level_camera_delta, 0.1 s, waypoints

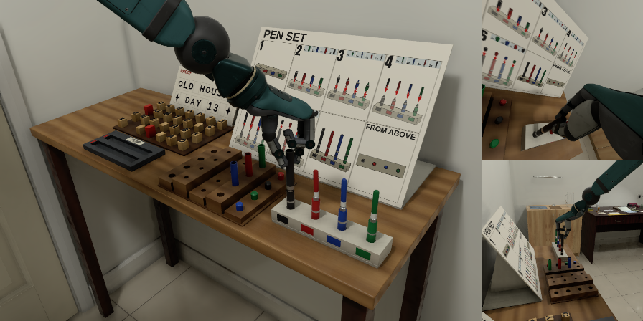R 60 328 591, 6 100 1, 99 -6 15, 1, tips 13 34 125, 17 56 126, 7 45 69. Camera 1257, -3 48 87, 100 7 0

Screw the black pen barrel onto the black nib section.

R500501500500500500506t504495499i499505499m500500499
